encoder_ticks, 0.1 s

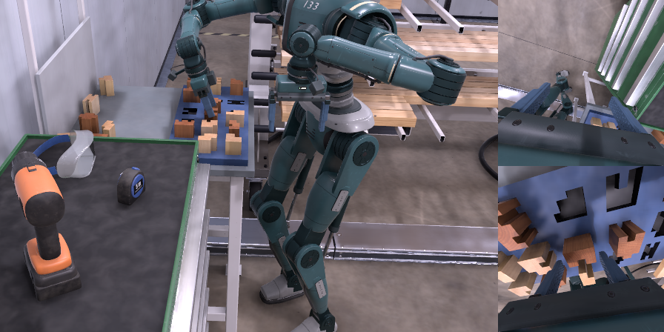R joints 65 43 -82 112 -90 88 93, 336 -123 78, -31 14 -94, -42 -91 0, 67. L joints 109 88 -96 133 -81 99 -64, 300 340 233, 0 0 -100, 94 -34 0, 110. Torso joints 460. Base. Camera 915 1345 825, -38 -77 -52, -91 42 4
2792,2532,1118,3319,1023,3047,3101,67,3285,3050,954,3562,1128,3170,1314,110,460,0,0,2048

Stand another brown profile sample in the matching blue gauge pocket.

2831,2530,1134,3307,1029,3078,3101,64,3285,3050,954,3562,1128,3170,1314,110,460,0,0,2048
